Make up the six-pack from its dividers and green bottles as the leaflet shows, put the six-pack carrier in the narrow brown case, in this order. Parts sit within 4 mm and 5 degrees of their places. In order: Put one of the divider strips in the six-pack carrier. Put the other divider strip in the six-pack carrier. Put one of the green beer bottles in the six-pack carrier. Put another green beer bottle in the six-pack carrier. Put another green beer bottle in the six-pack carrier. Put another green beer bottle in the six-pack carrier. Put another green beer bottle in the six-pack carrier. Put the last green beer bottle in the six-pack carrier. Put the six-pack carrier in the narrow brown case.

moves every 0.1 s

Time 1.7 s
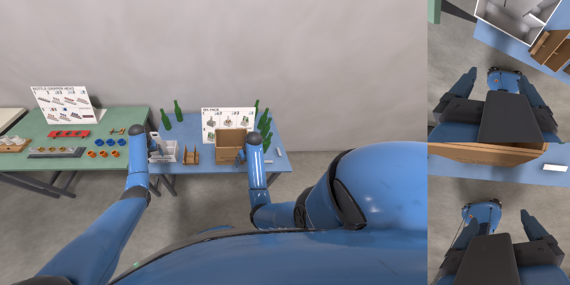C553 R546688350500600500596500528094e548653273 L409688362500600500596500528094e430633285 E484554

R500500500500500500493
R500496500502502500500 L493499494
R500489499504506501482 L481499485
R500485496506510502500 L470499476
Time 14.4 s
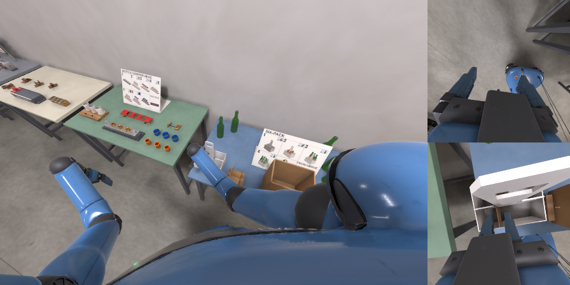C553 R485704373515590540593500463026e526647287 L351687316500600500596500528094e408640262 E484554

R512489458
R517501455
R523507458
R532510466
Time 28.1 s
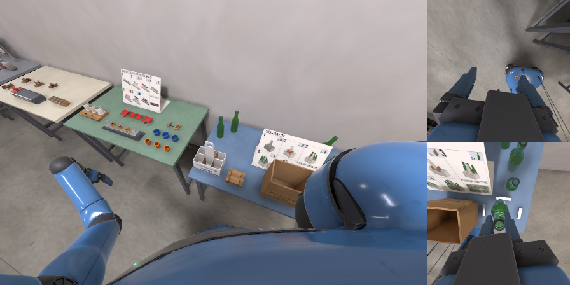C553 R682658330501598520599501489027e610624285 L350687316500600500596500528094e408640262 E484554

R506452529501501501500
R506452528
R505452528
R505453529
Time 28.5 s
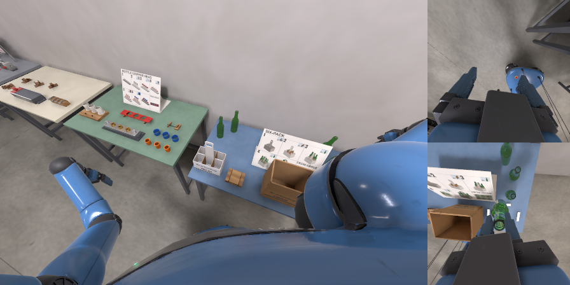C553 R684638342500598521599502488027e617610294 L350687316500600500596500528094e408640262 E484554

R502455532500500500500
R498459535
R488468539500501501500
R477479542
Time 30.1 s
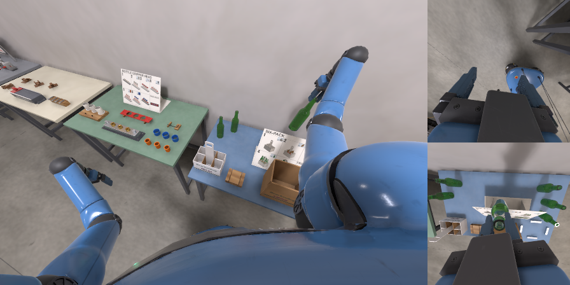C553 R629619408496598520599507485027e594591332 L350687316500600500596500528094e408640262 E484554

R449502522500500501500
R449502519501500501500
R448503515
R447505512500500501500
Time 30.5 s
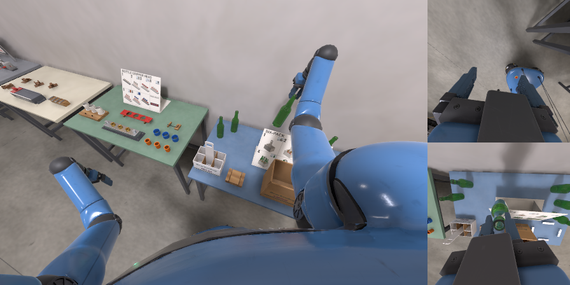C553 R606620416496598521599507485027e582595336 L351687316500600500596500528094e408640262 E484554

R446505511500500502500
R446505510
R446505509500501501500
R446507507
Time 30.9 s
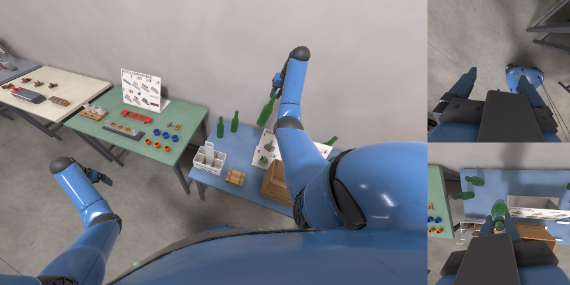C553 R585623421494598521598509484027e570600339 L350687316500600500596500528094e408640262 E484554

R446509504500500501500
R447511501
R448513497500500501500
R448515493500501502500
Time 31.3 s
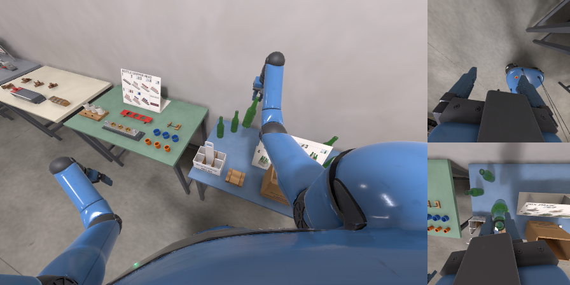C553 R559629421493597521598510484027e557606338 L351687316500600500596500528094e408640262 E484554

R449517489
R451519485
R454521481499500501500
R456523478
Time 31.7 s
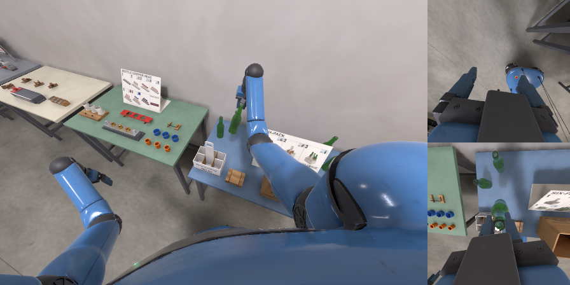C553 R538638414492598521598512483027e546616332 L351687316500600500596500528094e408640262 E484554

R459525475500500501500
R461526472500501502500
R462526471
R462526471
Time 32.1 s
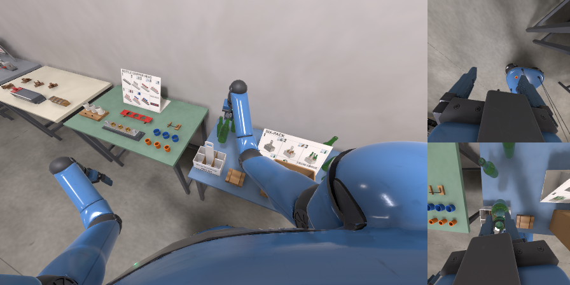C553 R520650403491597521598513482027e538628321 L351687316500600500596500528094e408640262 E484554

R462526471500500501500
R463525472
R470522477
R479517484499500501500
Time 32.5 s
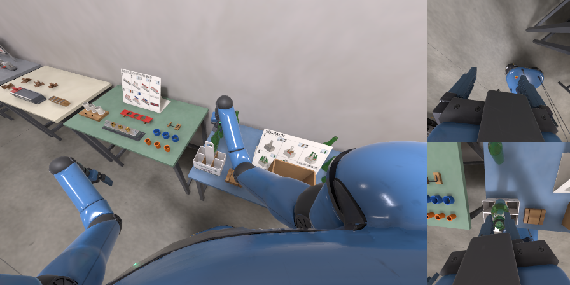C553 R507660393490597521597514482027e533636310 L351687316500600500596500528094e408640262 E484554

R490509492
R498502497
hold
hold
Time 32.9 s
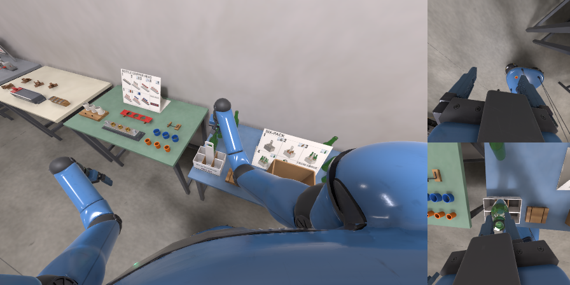C553 R504662391489597521597514482027e532637309 L350687316500600500596500528094e408640262 E484554

hold
hold
hold
R499498499
hold
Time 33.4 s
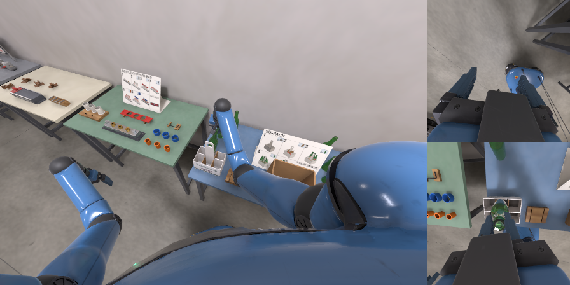C553 R504662391489597521597514482027e532637309 L351687316500600500596500528094e408640262 E484554

hold
hold
R500503496
R500507492
R501507493
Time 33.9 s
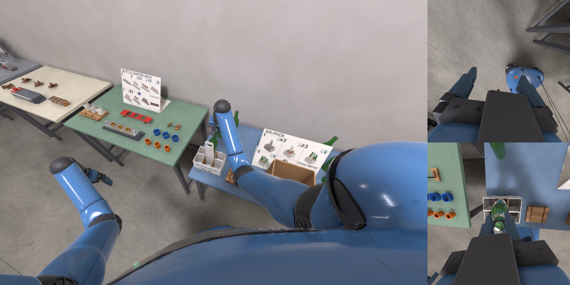C553 R504664389489597521597514482027e532639307 L351687316500600500596500528094e408640262 E484554

R502504496
R502504498
R502505499
R499505500499500499500
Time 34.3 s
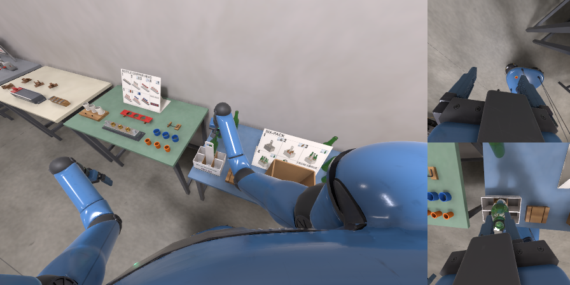C553 R504666388489597521597514482027e533640305 L351687316500600500596500528094e408640262 E484554

R495506501499500498500
R489510501499500495500
R486515501499500493500
R486521501500500493500
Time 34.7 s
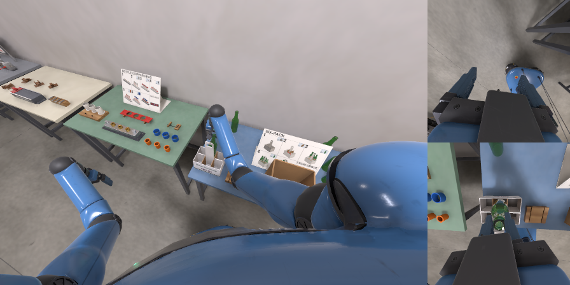C553 R500671389497598519598507482027e529638306 L350687316500600500596500528094e408640262 E484554

R489529500501500494500
R493534498501500496500
R497535497501500498500
R500529498
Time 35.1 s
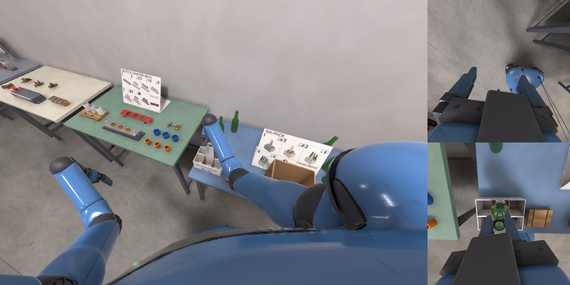C553 R497684389503598520598500482027e528639304 L351687316500600500596500528094e409640262 E484554

R500521499500500500517
R500512500
R500505500
hold
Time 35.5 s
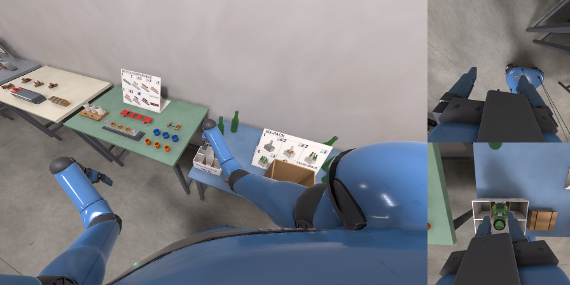C553 R497693389504598521598500481044e528639304 L351687316500600500596500528094e408640262 E484554

R500500499
hold
hold
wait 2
R501485500502503500500
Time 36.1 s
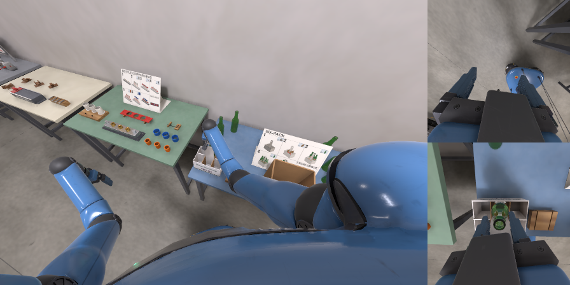C553 R497693389504598521598500482044e528639304 L351687316500600500596500528094e408640262 E484554

R504470500503506499500
R513461500505508499500
R524459500506509498500
R536466500505509498500
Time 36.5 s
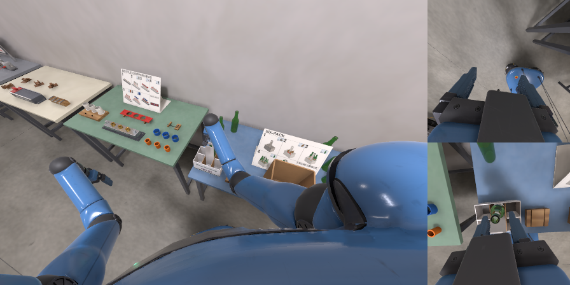C553 R502677389508596527596500471044e529641302 L351687316500600500596500528094e409640262 E484554

R546477500504509498500
R552487499504507498500
R554493499503506498500
R555496499503506498500
